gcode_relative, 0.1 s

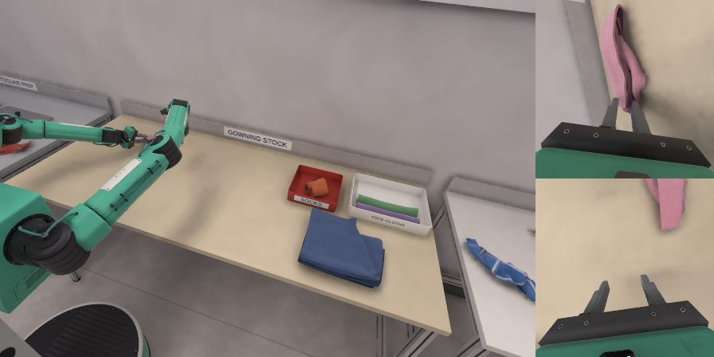R 808 -139 135, 0 20 -98, 100 -1 0, 58. L 912 143 49, 85 -25 -47, -37 36 -86, 23. Base. Camera -225 -852 901, 76 18 -62, 28 -96 7

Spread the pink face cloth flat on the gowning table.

T2 G91 G1 X2.4 Y-0.4 Z-0.1
